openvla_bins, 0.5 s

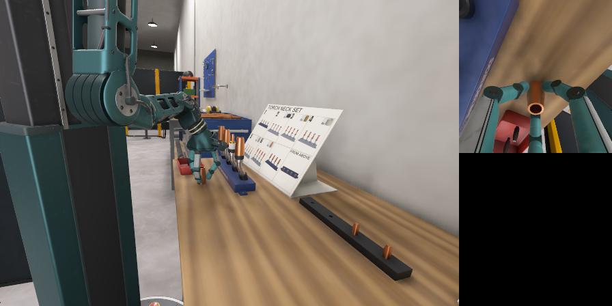R -94 78 692, -4 97 26, -94 5 -33, 28, tips 0 -21 153, 19 11 153, -20 12 153. Base. Camera 283, 4 -97 -26

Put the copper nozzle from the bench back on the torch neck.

131 109 123 128 128 128 15 128 145 119 107 116 114 149 116 114 128 128 128
